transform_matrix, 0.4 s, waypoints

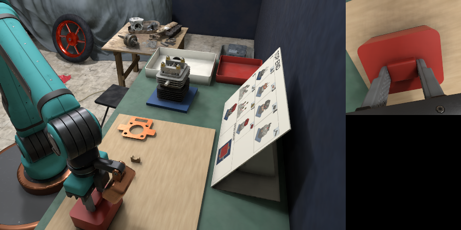R 392 -451 852, 0 0 -100, 41 91 0, 40. Camera 544 -861 1442, 8 77 -63, 100 -10 0
matrix: -0.910 0.414 0.001 0.392 0.414 0.910 0.002 -0.451 0.000 0.002 -1.000 0.852; gripper: 0.040

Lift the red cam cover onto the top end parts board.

matrix: -0.911 0.413 0.001 0.392 0.413 0.911 0.001 -0.451 -0.001 0.001 -1.000 0.851; gripper: 0.054
